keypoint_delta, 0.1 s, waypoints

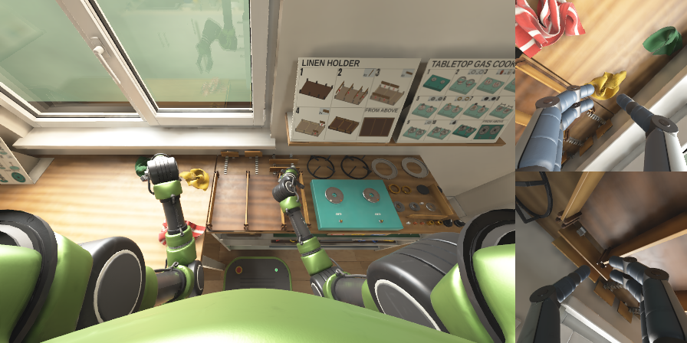R 149 782 463, 1 85 53, -58 44 -69, 27, tips 0 -24 146, 12 20 146, -12 20 147. L -363 636 373, -17 97 20, -61 -26 75, 32, tips 0 31 146, 12 -18 147, -12 -18 146. Base. Head 0 58. Camera 1678, 0 85 53, 100 0 0

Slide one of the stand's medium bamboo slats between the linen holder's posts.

R512499536482516481505509474t500499500i500501500m500501499 L499501500503500497498498504t500501500i500499500m500500500 B500500500 E501500
